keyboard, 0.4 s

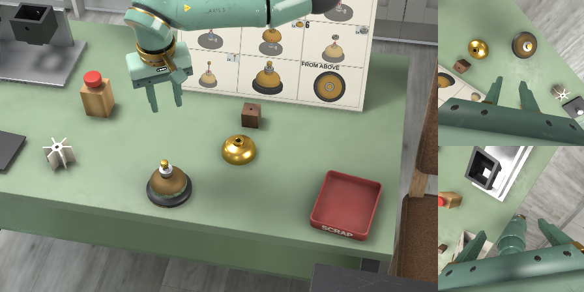R -382 860 1365, 0 100 0, -52 0 85, 110. L -157 948 944, 1 100 1, -96 1 -27, 36. Base. Camera 1114, -4 75 66, 100 6 0

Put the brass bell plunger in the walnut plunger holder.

L> a5 f29 s51 e41
